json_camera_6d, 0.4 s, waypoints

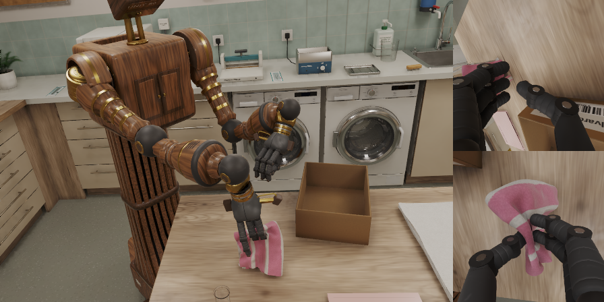R 82 225 1050, 27 77 57, -5 61 -79, 2, tips 0 -9 144, 23 11 146, 0 11 146, -23 63 148. L 140 83 1255, -30 96 -1, 56 18 81, 9, tips 0 -6 139, 23 -33 147, 0 -33 147, -23 -32 147. Camera 827, -9 -88 -47
{"right": {"position": [0.082, 0.225, 1.050], "rotation": [0.961, -0.183, -0.207, -0.055, 0.608, -0.792], "gripper": 0.002, "thumb": [0.000, -0.009, 0.144], "index": [0.023, 0.011, 0.146], "middle": [0.000, 0.011, 0.146], "ring": [-0.023, 0.063, 0.148]}, "left": {"position": [0.140, 0.083, 1.255], "rotation": [-0.777, -0.235, 0.583, 0.555, 0.179, 0.812], "gripper": 0.009, "thumb": [0.000, -0.006, 0.139], "index": [0.023, -0.033, 0.147], "middle": [0.000, -0.033, 0.147], "ring": [-0.023, -0.032, 0.147]}}

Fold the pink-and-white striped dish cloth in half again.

{"right": {"position": [0.084, 0.226, 1.086], "rotation": [0.962, -0.180, -0.205, -0.058, 0.599, -0.798], "gripper": 0.000, "thumb": [0.000, -0.005, 0.142], "index": [0.023, 0.011, 0.146], "middle": [0.000, 0.004, 0.144], "ring": [-0.023, 0.050, 0.151]}, "left": {"position": [0.140, 0.082, 1.254], "rotation": [-0.782, -0.232, 0.579, 0.551, 0.178, 0.815], "gripper": 0.008, "thumb": [0.000, -0.006, 0.138], "index": [0.023, -0.033, 0.147], "middle": [0.000, -0.032, 0.146], "ring": [-0.023, -0.032, 0.147]}}
